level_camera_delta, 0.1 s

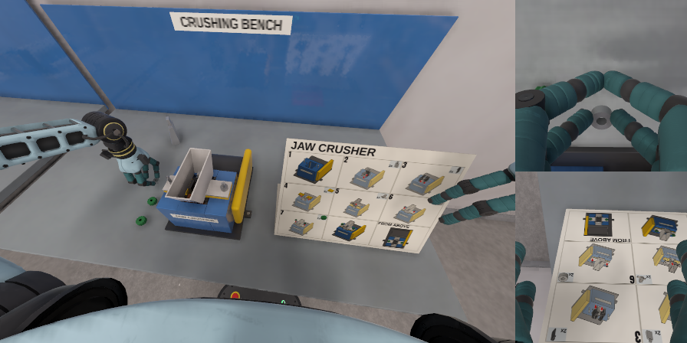R 387 275 123, 0 100 0, -100 0 9, 112, tips 19 -66 131, 19 66 131, -19 66 131, -19 -66 131. L -380 494 345, 0 100 -1, 13 1 99, 0, tips 19 8 129, 19 -5 128, -19 -14 130, -19 16 130. Camera 546, 0 80 61, 100 0 0

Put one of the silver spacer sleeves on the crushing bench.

R500500500500500500500t500500500i500500500m500500500r500500500 L500525499501500500500t500498499i500504498m500511496r500489496
